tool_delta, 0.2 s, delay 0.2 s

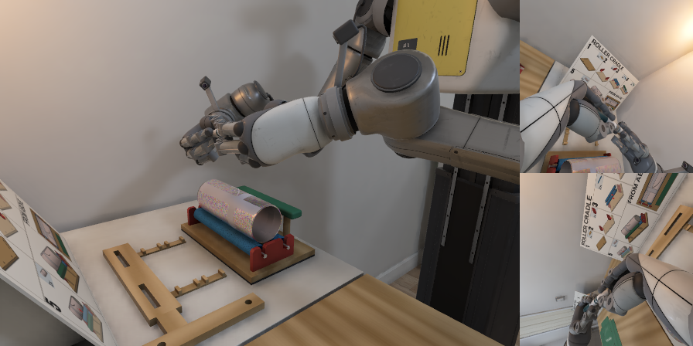R -73 95 547, 44 -23 -87, -67 56 -48, 3, tips 17 40 134, 26 60 135, 7 59 135, -11 46 60. L -40 82 491, -54 20 82, 75 -32 58, 1, tips 17 -41 133, 26 -58 135, 7 -59 136, -11 -47 60. Base. Camera 351, 0 28 96, 100 -1 0

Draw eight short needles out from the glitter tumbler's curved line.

R500500501500500500497t496513495i499497499m499492496r500500500 L500500504500500500499t501486495i498507497m499509496r500500500 B500500500
